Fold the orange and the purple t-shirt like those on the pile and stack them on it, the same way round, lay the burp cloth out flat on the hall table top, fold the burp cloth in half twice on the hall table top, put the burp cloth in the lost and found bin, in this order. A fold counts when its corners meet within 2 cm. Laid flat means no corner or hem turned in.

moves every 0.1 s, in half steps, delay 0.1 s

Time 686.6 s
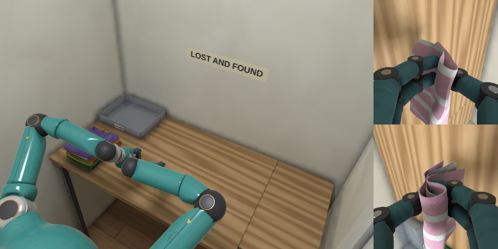C540 R478733446537577552453564439000t500486644i512502644m488502644e517683372 L452733465536577553547436561000t500512643i512497643m488497643e361686462

R512480546502504500500e484494515 L516478551500504500500
R512482546502504500500e484498517 L515482551502506500500
R514486546502504500500e486502517 L515484551
R512486546502504500500 L516484551502504500500
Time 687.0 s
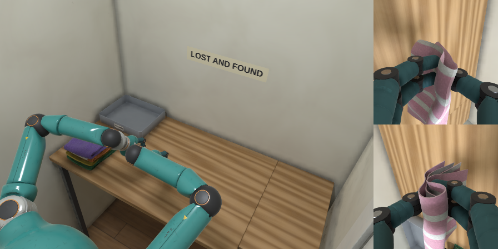C540 R480729456538577552451564441000t500486644i512502644m488502644e513682375 L456729477537577552549436559000t500512643i512497643m488497643e361687462

R512484546502506500500 L519482550502504500500
R512484544 L517486549502504500500
R514484545502504500500 L516488551500504500500
R515488547501504502500 L518490554500504500500e516500500
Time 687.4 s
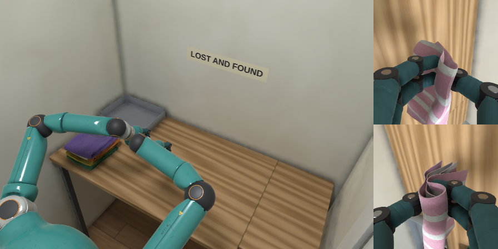C540 R483726465539577551449564443000t500487644i512502644m488502644e510683379 L460725486538577552551436558000t500512643i512497643m488497643e363688463

R514494546502504500500 L518490554502504500500
R511498542502504500500 L515492549502504500500
R508500535 L511496542
R506500526502502500500 L507498532502502500500
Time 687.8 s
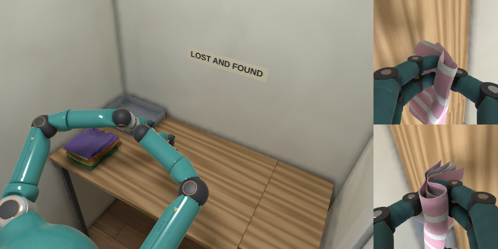C540 R486724476540577550446564445000t500487644i512502644m488502644e504685385 L464723499539577550554437556000t500512643i512497643m488497643e367689463

R504498517 L506498520
L502498511
R502500500
hold
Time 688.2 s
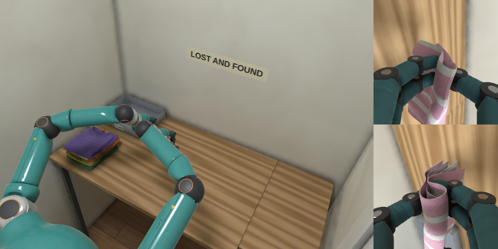C540 R487724479540577550446564446000t500487644i512502644m488502644e503686386 L465723502539577550554436555000t500512643i512497643m488497643e368690463

hold
hold
hold
hold
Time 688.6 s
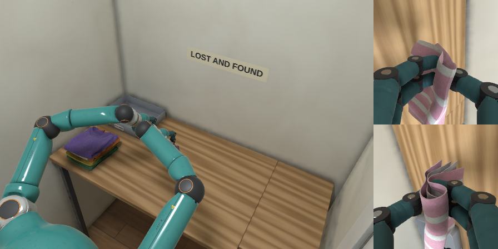C540 R487724479540576550446564446000t500487644i512502644m488502644e503686386 L465723502539577550554436555000t500512643i512497643m488497643e368690463

hold
hold
hold
hold
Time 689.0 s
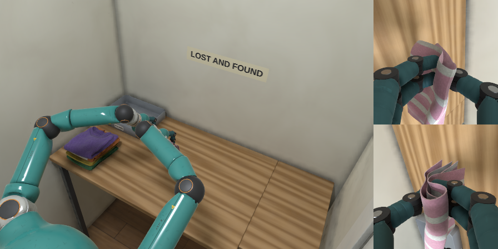C540 R487724479540576550446564446000t500487643i512502644m488502644e503686386 L465723502539577550554436555000t500512643i512497643m488497643e368690463

hold
hold
hold
hold
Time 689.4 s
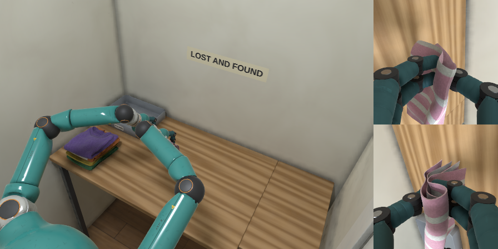C540 R487724479540576550446564446000t500487643i512502644m488503645e503686386 L465723502539577550554436555000t500512643i512497643m488497643e368690463

hold
hold
hold
hold
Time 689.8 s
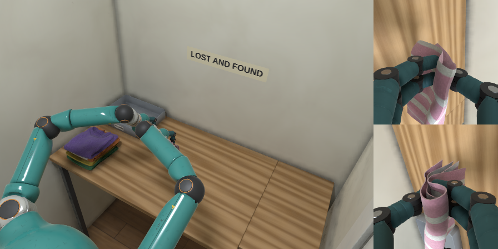C540 R487724479540576550446564446000t500487643i512502644m488503645e503686386 L465723502539577550554436555000t500512643i512497643m488497643e368690463

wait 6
R500500500 L500502500
R500498502 L502502499
hold
L500500498
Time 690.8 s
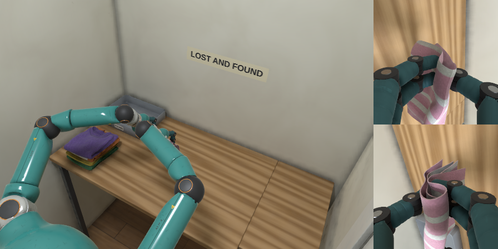C540 R487724479540577550446564446000t500487643i512502644m488503645e503686387 L465723502539577551554436555000t500512643i512497643m488497643e368690463

hold
hold
R500500500
hold
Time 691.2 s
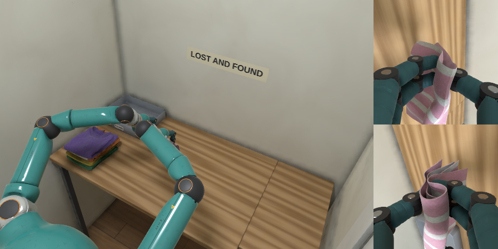C540 R487724479540576550446564446000t500487643i512502644m488503645e503686387 L465723502539577551554436555000t500512643i512497643m488497643e368690463

B501500501
B507499507
B519497520
B532495534
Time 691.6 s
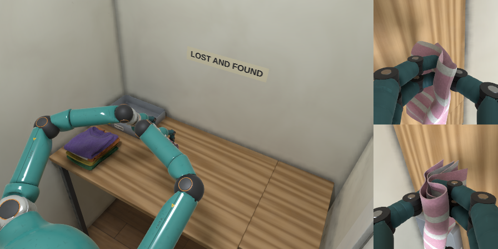C540 R485723483539576552447565445000t500487643i512502644m488503645e504686392 L463722506538577552552436556000t500512643i512497643m488497643e367690465

B544493546
B553493555
B559493562
B561493564
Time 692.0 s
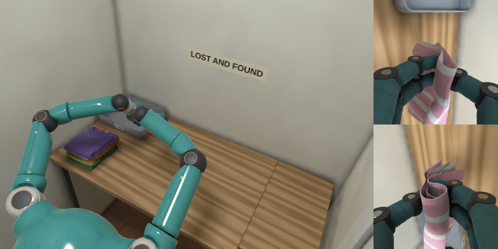C540 R474724514530576557457564437000t500487643i512502644m488503645e507686426 L449723532529577557543436564000t500512643i512497643m488497643e361690476

B560492564
B555493558
B548494551
B538495541
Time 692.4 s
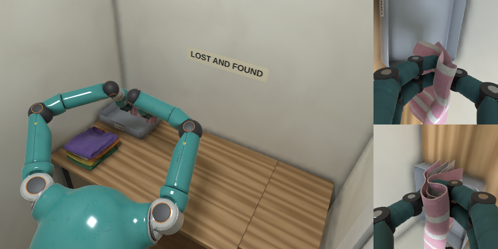C540 R456724545519577561469564430000t500487643i512502644m488503645e504686464 L428723559518577561531436571000t500511643i512497643m488497643e351690487

B526496529
B513498515
hold
hold
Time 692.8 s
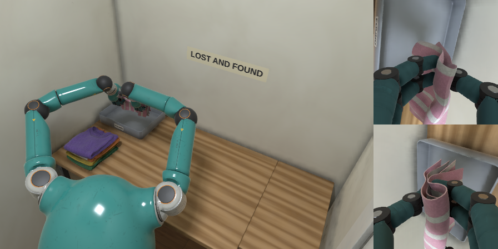C540 R449724554516577562473564428000t500487643i512502644m488503645e502686476 L420723566515577562527436572000t500511643i512497643m488497643e348690490

hold
hold
hold
hold
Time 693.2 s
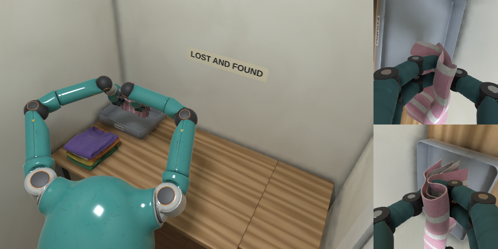C540 R449724553516577562473564428000t500487643i512502644m488503645e502686475 L420723565515577562527436572000t500511643i512497643m488497643e348690490

hold
hold
hold
hold
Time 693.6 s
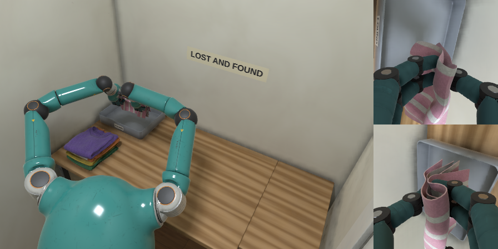C540 R449724553516576562473564428000t500487643i512502644m488503645e502686475 L420723565515577562527436572000t500511643i512497643m488497643e348690490

hold
hold
hold
hold
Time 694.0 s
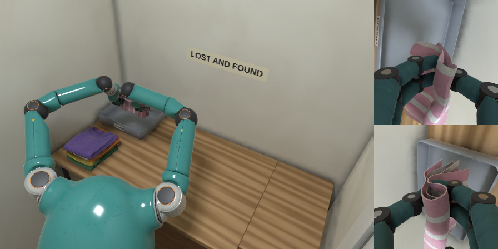C540 R449724553516576562473564428000t500487643i512502644m488503645e502686475 L420723565515577562527436572000t500511643i512497643m488497643e348690490

hold
hold
hold
hold
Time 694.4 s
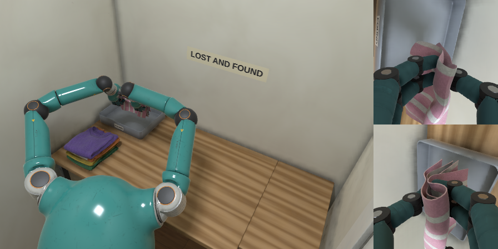C540 R449724553516576562473564428000t500487643i512502644m488503645e502686475 L420723565515577562527436572000t500511643i512497643m488497643e348690490

hold
hold
hold
hold
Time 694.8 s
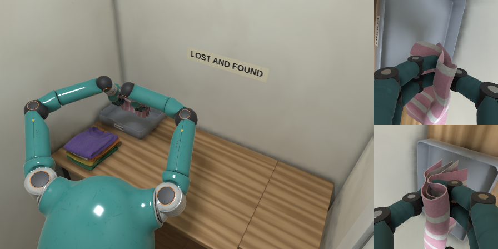C540 R449724553516576562473564428000t500487643i512502644m488503645e502686475 L420723565515577562527436572000t500511643i512497643m488497643e348690490

hold
hold
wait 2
R501500504 L501500506
R503500511 L501500513
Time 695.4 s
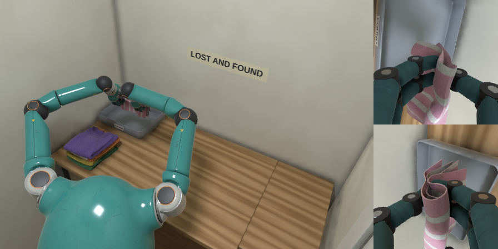C540 R449724553516576562473564428000t500487643i512502644m488503645e502686475 L420723565515577562527436572000t500511643i512497643m488497643e348690490

R504502517502502499500 L504502519502502499500
R505502524 L506504526
R505504530502504499500 L505506530502504499500
R506506536504504499500 L506506534504504499500
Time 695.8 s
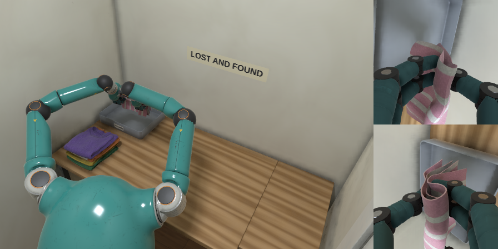C540 R450724558517576563472565429000t500487643i512502644m488503645e499687477 L421724570516576563527435571000t500511643i512497643m488497643e350691491

R504510536504502499500 L506508536504504499500
R506510534504504499500 L508510535504504499500
R505510532505504497500 L509510533505502497500
R505512530505504497500 L509510533505504497500
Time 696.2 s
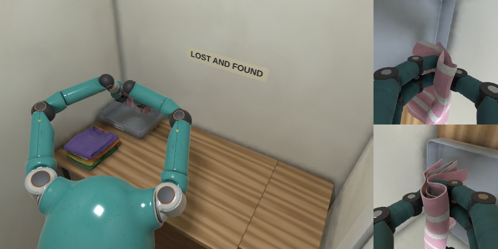C540 R451726566520574565471567432000t500487643i512502644m488503645e494690478 L423726578519574564529433568000t500511643i512497643m488497643e354694493

R505514530504502499500 L506512536504504499500
R507514530504502499500 L503514538504502499500
R505516530504502499500 L506514536507502498500
R505518530506502499500 L504516534507502498500
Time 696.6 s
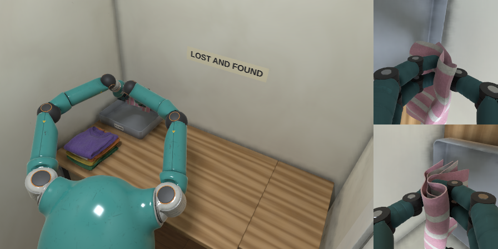C540 R452729571522572566471569434000t500487643i512502644m488503645e492693480 L424728585521572566529431566000t500511643i512497643m488497643e358697495

R505520530507502498500 L504518534
R506520528 L505518532504500499500
R506520526504500499500 L505520530506500499500
R506522526507500498500 L505522530507502498500
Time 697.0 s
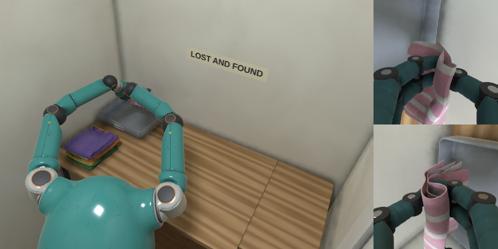C540 R454733579524569568471572437000t500487643i512502644m488503645e487698481 L425732593523569569529428563000t500511643i512497643m488497643e363702497

R506524526507502498500 L506526528505502497500
R506526526506502499500 L506530526504500499500
R507530524506500499500 L507530524506500499500
R507530520505500497500 L507530520507502498500
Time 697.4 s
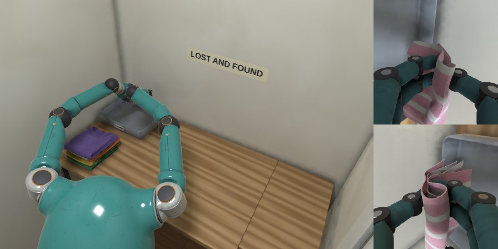C540 R455739585525566571471575441000t500487643i512502644m488503645e484703482 L427738599525566571529425560000t500511643i512497643m488497643e367707498

R506532516 L505534515
R507536512504500499500 L505534514502500499500
R508536510e503516503 L505536512
R508538508e500514502 L506536510502500499500
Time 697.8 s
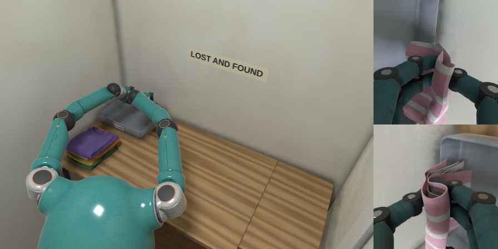C540 R456745588526563573472577443000t500487643i512502644m488503645e483707483 L428744602526564572528423558000t500511643i512497643m488497643e369710499

R503536503 L501536504
R498538500 L496538501
R494534490 L492532492
R490528481498500500500 L488530483498498501500
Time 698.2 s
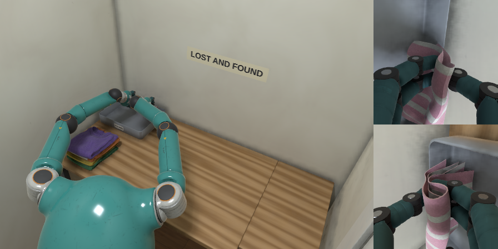C540 R457755589526563573472577443000t500487643i512502644m488503645e483711484 L429753603526563573528423557000t500511643i512497643m488497643e368715499

R487522476496502501500 L485524478495500503500
R488520474495502503500 L483520475495500503500
R486518472495500503500 L482520473495500503500
R486518472493500502500 L482520473493500502500
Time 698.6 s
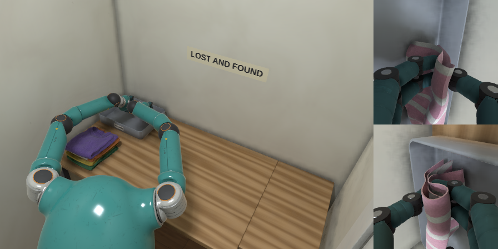C540 R454760583526565571471576441000t500487643i512502644m488503645e486712484 L426759598525565571529425559000t500511643i512497643m488497643e362715499

R488516474493500502500 L483518477493500502500e478490497
R489516479493500502500 L484518480493498504500e484490496
R493512486495500503500 L487512485493498502500
R494508490495500503500 L493508488496500501500
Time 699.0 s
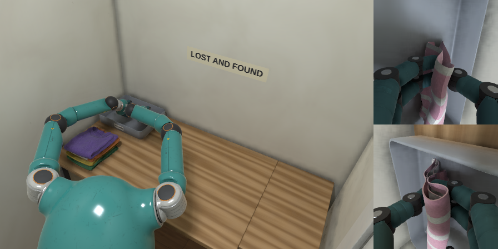C540 R451763578524569568469572438000t500487643i512502644m488503645e487712484 L423763593523569568531428562000t500511643i512497643m488497643e358714498

L495504495498500501500
hold
R500500500 L498498500
hold
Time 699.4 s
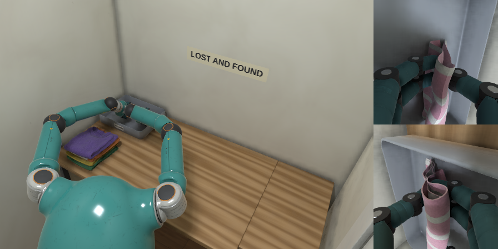C540 R450764577524570567469571437000t500487643i512502644m488503645e487712484 L422764591523570567531429563000t500511643i512497643m488497643e357714498

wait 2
R500504500 L500504498
R498508500 L501508496
R496510499 L499508496
R496508499 L499508498
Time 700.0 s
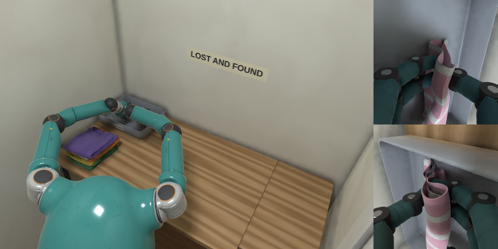C540 R450765577524570567469571437000t500487643i512502644m488503645e487713484 L422765591523570567531429564000t500511643i512497643m488497643e357714498

L500506498
Rt500525486i500482490 L502502499t500476486
R501496502t500515492i500493495m500493495 L503496503t500486492i500506497m500505497
R503492505t500495500i500514501m500514501 L503494505t500506500i500486502m500485502
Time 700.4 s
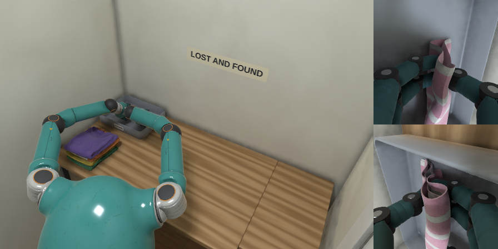C540 R450766577524570567469571437000t500487643i512502644m488503645e486713484 L422766591523570567531429564000t500511643i512497643m488497643e357715498

R505492505t500481502i500528502m500525502 L502492507t500521502i500473503m500473503
R503494505t500477503i500529502m500529502 L502492507t500525503i500470503m500471503
R501496502t500483502i500520501m500521501 L503494503t500518502i500480502m500481502
Rt500493500i500508500m500510500 Lt500507500i500491500
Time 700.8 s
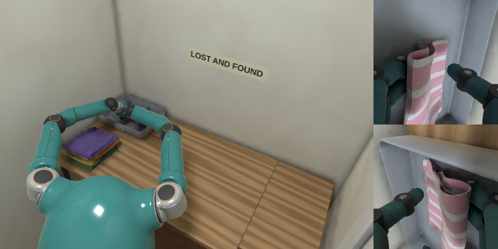C540 R450765578524570567469571437042t500469646i512529646m488528647e486713484 L422764592523571567531429564043t500531645i512471647m488471646e358714498

R498496500t500499500 L500496498t500501500i500498500m500498500
R499492498498500501500 L499492496498500501500
R495488495493500502500 L498486493495500503500
R496482493493500504500e496482499 L496482491493500502500
